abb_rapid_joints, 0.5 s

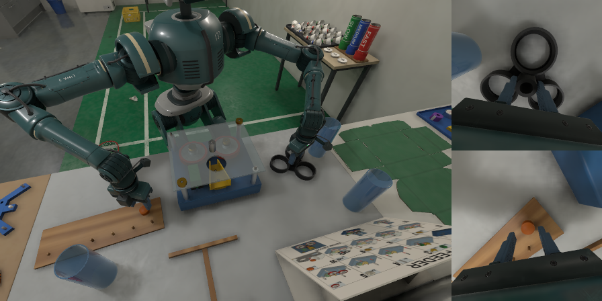R joints 59 93 -81 118 -100 70 78, 315 -427 58, 0 0 -100, 77 63 0, 46. L joints 79 31 -97 83 82 -76 53, 513 155 36, 0 0 -100, 2 -100 0, 40. Torso joints 355. Base. Camera 730 -407 693, -50 42 -76, 64 77 1
T_ROB_R: MoveAbsJ [59.5,92.6,-81.3,118.3,-99.5,70.5,78.2], vmax, fine, tool0;
T_ROB_R: g_MoveTo 46.4;
T_ROB_L: MoveAbsJ [79.4,31.4,-97.1,82.5,82.4,-76.4,53.5], vmax, fine, tool0;
T_ROB_L: g_MoveTo 40.2;
Set_torso [355.2];
Set_base [0.0,0.0,0.0];

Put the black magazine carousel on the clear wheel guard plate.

T_ROB_L: MoveAbsJ [81.6,32.3,-95.6,84.5,83.8,-79.3,53.9], vmax, fine, tool0;
T_ROB_L: g_MoveTo 30.3;
Set_base [0.1,0.0,0.0];
